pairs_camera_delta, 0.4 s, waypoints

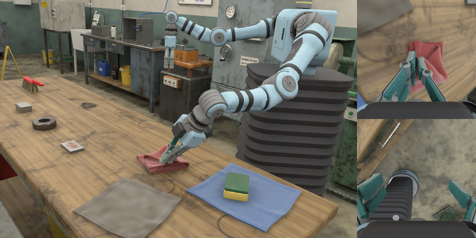R -44 -264 1537, -5 94 34, 4 -34 94, 120. L -35 115 938, -54 67 50, -37 -73 58, 3. Camera 484, 5 -94 -34

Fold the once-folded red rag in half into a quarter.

R: position x=+0 y=+0 z=+0 grip=+1 | L: position x=+15 y=-3 z=+6 rotation rx=-1.1 ry=-4.0 rz=-4.8 grip=-1
